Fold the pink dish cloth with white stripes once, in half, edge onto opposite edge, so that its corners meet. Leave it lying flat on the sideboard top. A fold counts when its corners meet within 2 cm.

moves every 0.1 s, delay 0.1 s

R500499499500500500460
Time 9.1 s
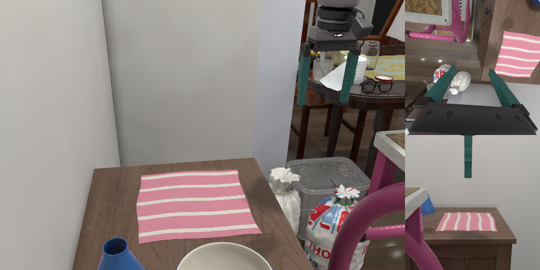C527 R564570425500600500401500486080e616427402

R495503495501498501460
R488509490504494502460
R481515484506490503500
R474520479508488505500
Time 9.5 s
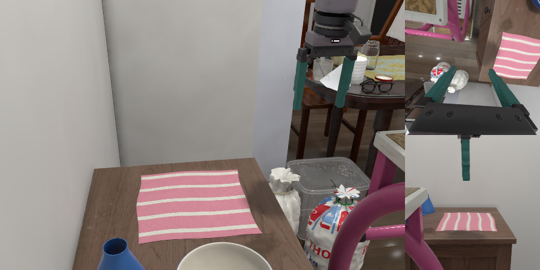C527 R560572422498600503402499480071e614428402

R471524476509487505472
R470525475509486505500
R471525477509485506500
R472526477509485506500
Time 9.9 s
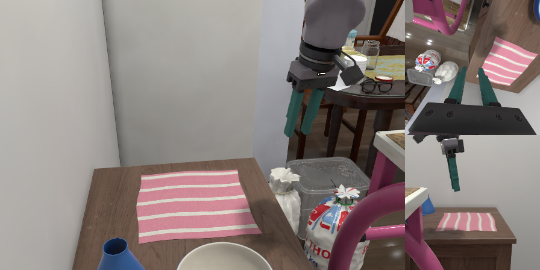C527 R548583413490598514408496461028e601434392

R472527477509486506500
R472528478509486506500
R473530480509485506500
R475532481509486506500
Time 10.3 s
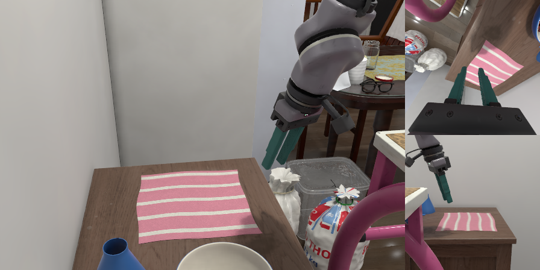C527 R536595403478595523419495441028e587445372

R478534482509486506500
R481536484510486506500
R486533490509487505500
R492527494507490504500
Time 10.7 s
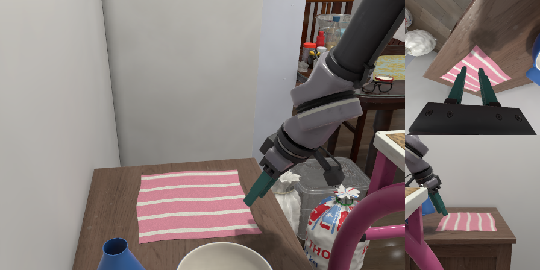C527 R527610396466589529433499426028e578464345

R497517499504494503500
hold
hold
hold
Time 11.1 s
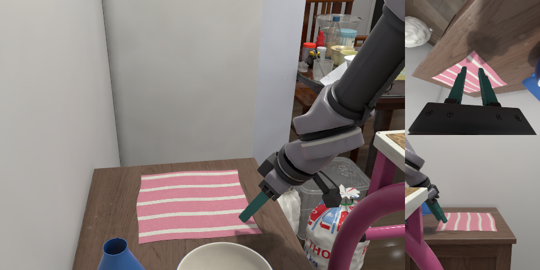C527 R526616395461587531439500421028e575477334

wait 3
R502499499
hold
hold
R501502500
R502513501
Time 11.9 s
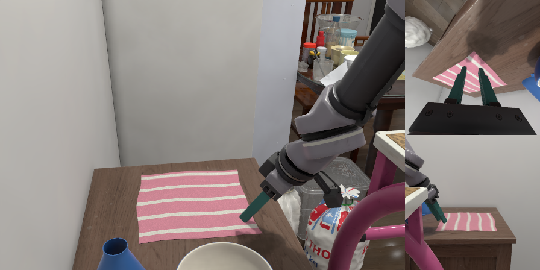C527 R526616395461587531439500421028e576477333

R502523501
R502518501
R501507500
hold
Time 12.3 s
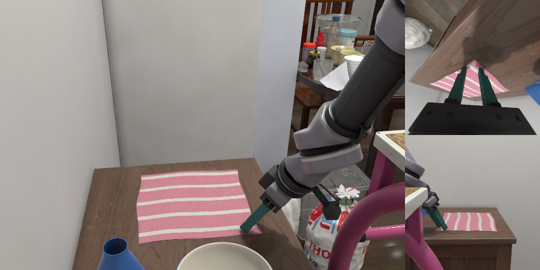C527 R526623396461587531439500421028e573484332

hold
hold
hold
R501501500
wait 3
R501501500500500500490
R501501500500500500490
R501501500500500500490
hold
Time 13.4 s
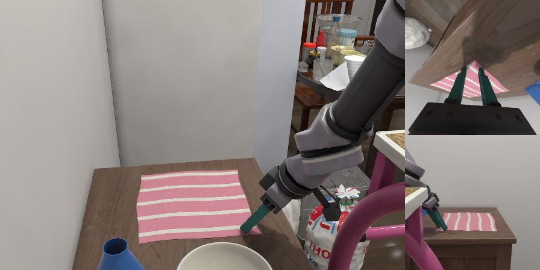C527 R527623396460586531439500421028e572484332

hold
hold
R500501500500500500491
R500501500500500500491
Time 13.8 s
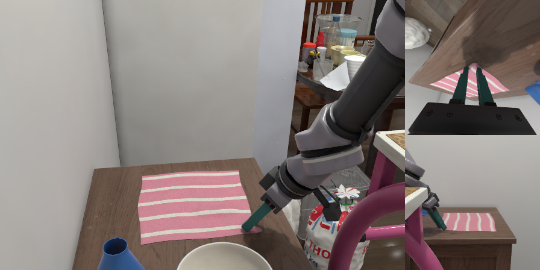C527 R527623396460586531439500421008e572484332

R500501500500500500503
hold
R501501500500500499497
hold
R500501500500500500494
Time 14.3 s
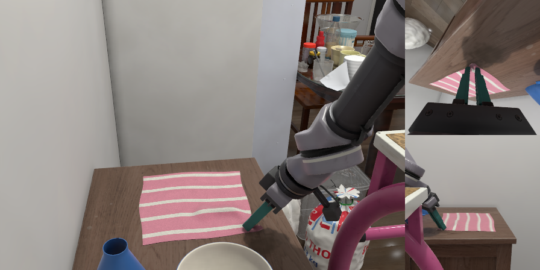C527 R527623396460587531439500421011e572484332

R500501500500500500494
R500501499500500500494
R500501500500500500505
R500501500500500500495
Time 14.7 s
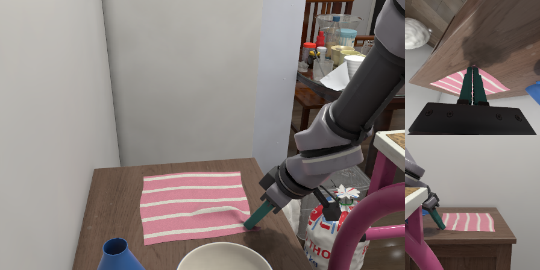C527 R527623396460586531439500421002e572484332

hold
hold
hold
hold
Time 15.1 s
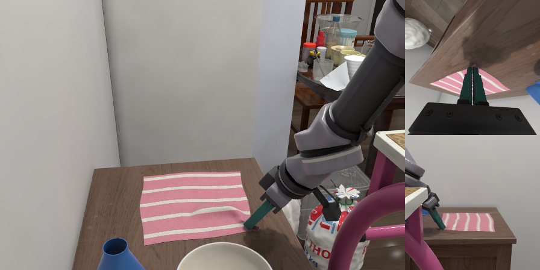C527 R527623396460586531438500421002e572484332

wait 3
R495495501498501497500
R490489503495503493500
R484484506492504490500
R481481508491505489500
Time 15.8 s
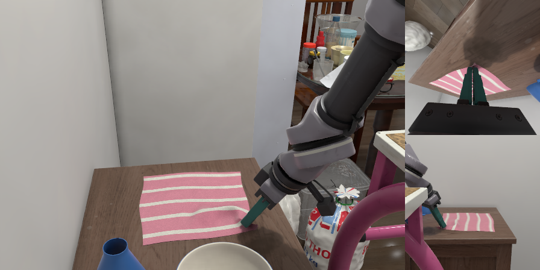C527 R525622396465589529437500422002e571479340

R479481510491508490500
R478483511491511491500
R478487512491514492500
R479490514491515493500
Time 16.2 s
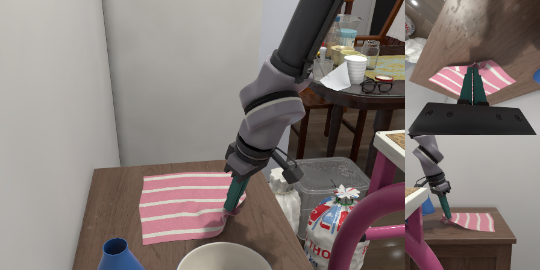C527 R516615400481596520428501430002e567466374

R481493514491515494500
R481495515491515495500
R482496517491516495500
R483497519491516495500
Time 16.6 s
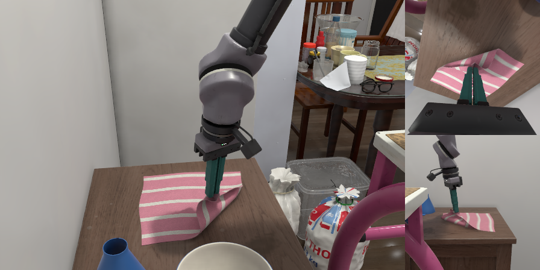C527 R507612406494599511415500448002e565468396

R484497521491516497500
R484497523492517498500
R487496525493517498500
R489495525494517499500
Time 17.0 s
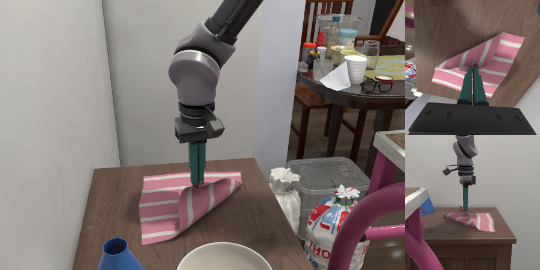C527 R500611416501600499405500470002e564475410

R494494527494517500500
R498492528494517500500
R502490527493517500500e510503530
R505490523491516500500
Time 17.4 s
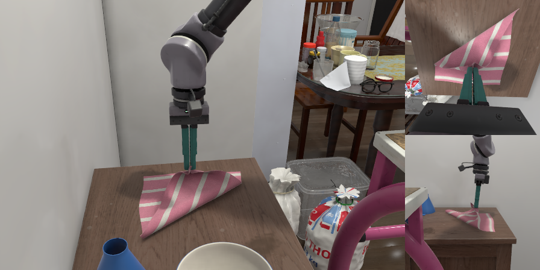C527 R496609427501599489400500494002e565478420

R508490520489515501500
R509490517488515502500
R512490515488514503500
R513491513488514503500
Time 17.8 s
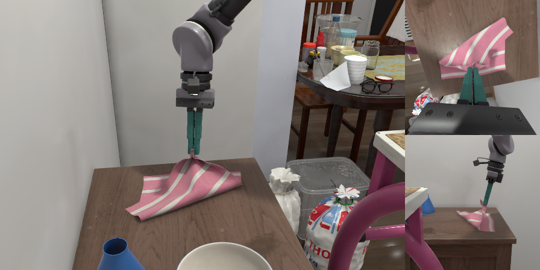C527 R499605436496597475401500517002e571478434

R514493510488514504500
R516495508488514504500
R518498505488513505500
R518501501488513506500
